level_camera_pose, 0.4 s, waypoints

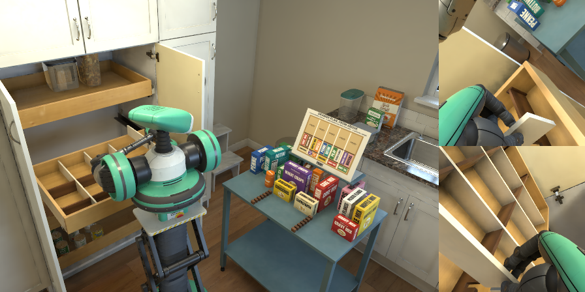R -383 1101 1906, -26 94 24, -76 -5 -65, 4, tips 14 36 125, 24 54 126, 6 55 126, -10 43 56, -22 42 51. L -241 1104 1754, -13 98 16, -75 1 -66, 0, tips 16 -38 124, 16 -55 125, 7 -45 63, -10 -43 56, -22 -42 50. Base. Camera 2153, 2 50 86, 100 -4 0
R404775726474594524424495435004t500500500i500500500m500500500r500500500l500500500 L440776688487598516425501434000t500500500i500500500m500500500r500500500l500500500 B500500500

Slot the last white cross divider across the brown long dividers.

R406776725474593525423496436000t506526489i496486494m500489494r500499501l501500500 L440777688487598518424502435000t502477491i505522489m500501501
